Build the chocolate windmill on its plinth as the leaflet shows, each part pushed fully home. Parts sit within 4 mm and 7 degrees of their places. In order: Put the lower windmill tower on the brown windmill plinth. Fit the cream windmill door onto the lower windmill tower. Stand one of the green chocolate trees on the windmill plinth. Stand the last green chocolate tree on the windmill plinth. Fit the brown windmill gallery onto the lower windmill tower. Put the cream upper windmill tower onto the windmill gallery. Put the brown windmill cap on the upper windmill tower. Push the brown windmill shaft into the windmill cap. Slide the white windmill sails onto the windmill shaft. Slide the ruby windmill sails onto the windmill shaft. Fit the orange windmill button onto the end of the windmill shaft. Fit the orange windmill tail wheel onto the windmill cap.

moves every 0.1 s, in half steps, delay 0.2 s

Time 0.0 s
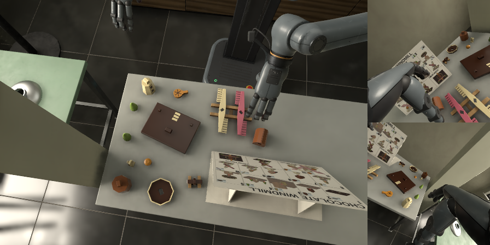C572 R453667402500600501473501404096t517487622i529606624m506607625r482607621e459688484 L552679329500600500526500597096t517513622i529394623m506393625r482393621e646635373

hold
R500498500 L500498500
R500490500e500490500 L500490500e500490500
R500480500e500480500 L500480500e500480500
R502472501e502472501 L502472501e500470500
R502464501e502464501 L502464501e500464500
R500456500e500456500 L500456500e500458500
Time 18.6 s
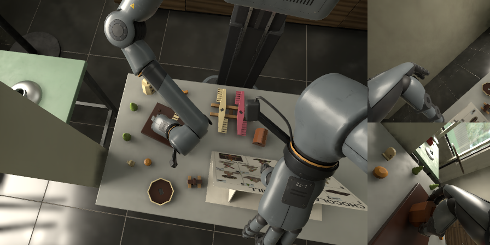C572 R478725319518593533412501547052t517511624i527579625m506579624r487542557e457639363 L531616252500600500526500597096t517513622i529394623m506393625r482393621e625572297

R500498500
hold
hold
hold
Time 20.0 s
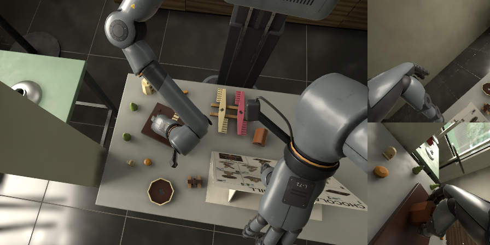C572 R478725319518593533412501547058t517508624i527582625m506582625r487542557e457639363 L531616252500600500526500597096t517513622i529394623m506393625r482393621e625572297

Rt500495500r500499505
Rt500498500r500499506
R500496500r500499505
R497486498
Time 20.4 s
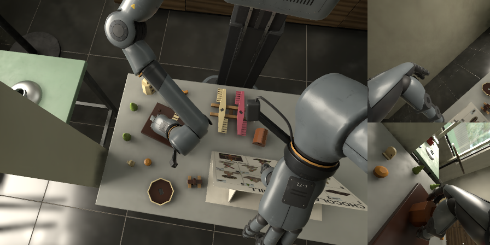C572 R478725319518593533412501547073t516502624i528591625m506591625r487541563e457639363 L531616252500600500526500597096t517513622i529394623m506393625r482393621e625572297

R496474495
R496466492
R496462492
R497466493e486480495
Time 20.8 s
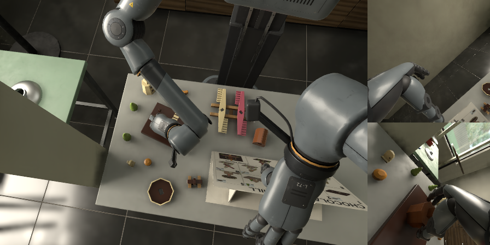C572 R478719318518593533412501547073t516502624i528591625m506591625r487540566e455637363 L531616252500600500526500597096t517513622i529394623m506393625r482393621e625572297

R497474493e488478492
R498484496e491482492
R500492500500502500500e494486494
hold
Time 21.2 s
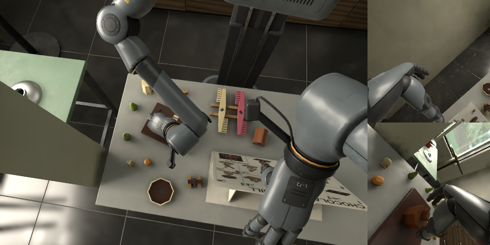C572 R477714317518593533412501547073t516502624i528591625m506591625r487540566e453633362 L531616252500600500526500597096t517513622i529394623m506393625r482393621e625572297

R500500500
hold
hold
hold
Rt500499500i500502500m500493499
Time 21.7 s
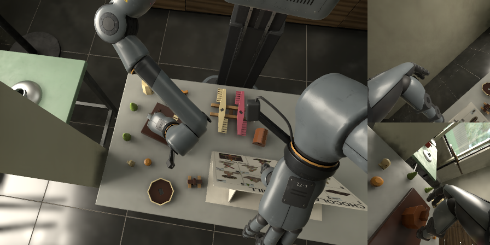C572 R477714317519593533412501548073t516502624i528591625m506591625r487540566e453633361 L531616252500600500526500597096t517513622i529394623m506393625r482393621e625572297

Rt501494500i501507500m500474490
Rt500489499i501511499m500461472
Rt500487498i501511499m500464460
Rm500480463
hold
